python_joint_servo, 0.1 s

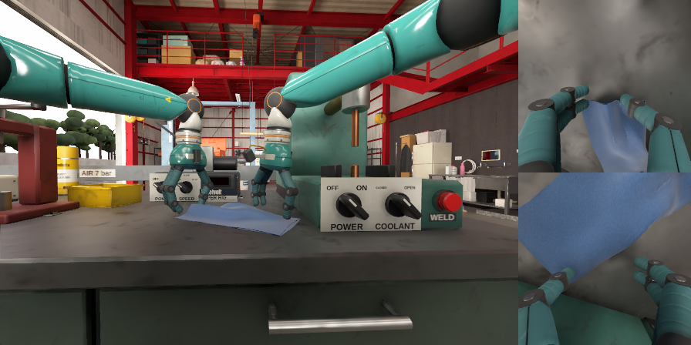R joints 136 47 -102 83 109 -69 28, 596 -51 843, 10 7 -99, 84 53 12, 85, tips 0 -52 145, 12 50 147, -12 50 147. L joints 117 53 -74 74 -85 92 6, 618 152 844, -1 0 -100, 74 -67 0, 45, tips 0 31 145, 12 -30 146, -12 -31 146. Torso joints 338. Camera 180 -3 930, 100 -4 -2, -4 -100 0
right.servo_j([2.366, 0.818, -1.785, 1.441, 1.906, -1.201, 0.481])
right.gripper.move(0.085)
right.move_thumb(0.000, -0.052, 0.145)
right.move_index(0.012, 0.050, 0.147)
right.move_middle(-0.012, 0.050, 0.147)
left.servo_j([2.035, 0.920, -1.293, 1.293, -1.490, 1.612, 0.099])
left.gripper.move(0.045)
left.move_thumb(0.000, 0.031, 0.145)
left.move_index(0.012, -0.030, 0.146)
left.move_middle(-0.012, -0.031, 0.146)
torso.move(0.338)

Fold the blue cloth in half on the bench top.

right.servo_j([2.361, 0.821, -1.789, 1.452, 1.896, -1.187, 0.486])
right.gripper.move(0.088)
right.move_thumb(0.000, -0.054, 0.146)
right.move_middle(-0.012, 0.051, 0.146)
left.servo_j([2.060, 0.921, -1.285, 1.283, -1.478, 1.641, 0.096])
left.gripper.move(0.052)
left.move_thumb(0.000, 0.035, 0.146)
left.move_index(0.012, -0.034, 0.146)
left.move_middle(-0.012, -0.034, 0.147)
